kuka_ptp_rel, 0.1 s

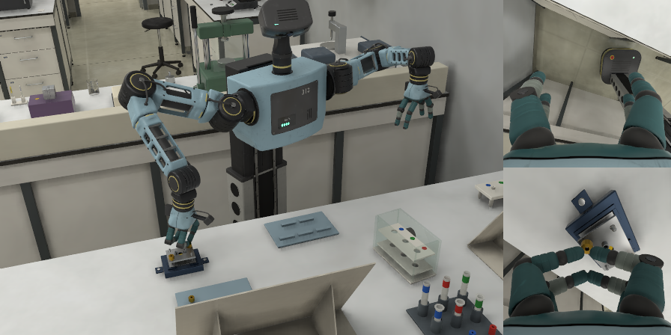R joints 44 126 -78 129 -90 60 -117, 202 -498 52, -11 -8 -99, 57 -82 0, 6, tips 19 -11 109, 19 11 109, -19 6 107, -19 -6 108. L joints 97 110 -77 134 -78 106 -64, 278 403 211, 0 0 -100, 0 -100 0, 112, tips 19 66 131, 19 -66 131, -19 -66 131, -19 66 131. Torso joints 756. Base. Camera 1361 -1053 988, -72 50 -48, 59 81 -4

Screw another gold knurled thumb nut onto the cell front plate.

R: PTP_REL {A1 -0.14, A2 -0.08, A3 0.02, A4 -0.38, A5 2.05, A6 -0.11, A7 11.22}
R: GRIP(0.0)
R: SET_index({index_x 0.0, index_y -1.0, index_z -0.9})
R: SET_ring({ring_x 0.0, ring_y 1.0, ring_z -1.0})
